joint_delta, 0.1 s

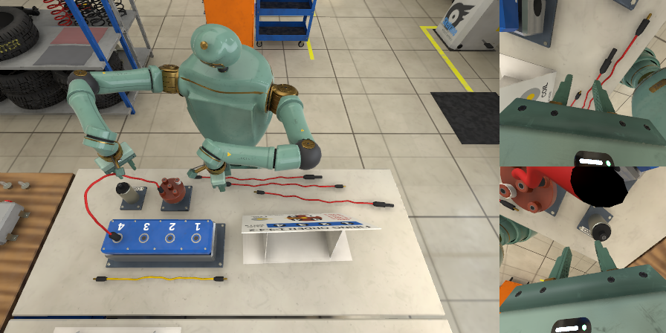R joints 125 47 -107 100 144 -116 29, 488 -262 205, -3 -10 -99, 88 -48 2, 44. L joints 111 27 -94 111 137 -111 52, 421 86 157, -2 5 -100, -92 -39 0, 38. Torso joints 295. Base. Camera 808 296 957, -52 -13 -84, -26 97 1

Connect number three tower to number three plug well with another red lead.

R515480462566522482558500 L514507463502535443458500
